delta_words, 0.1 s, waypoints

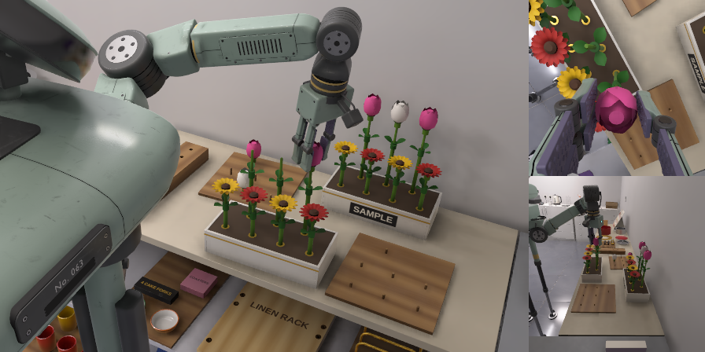R 114 553 917, -8 99 11, 81 0 59, 39. Base. Camera 799, 2 55 83, 100 -4 0

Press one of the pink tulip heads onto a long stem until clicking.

R up 1 tipaway 0 open 8 B500499500
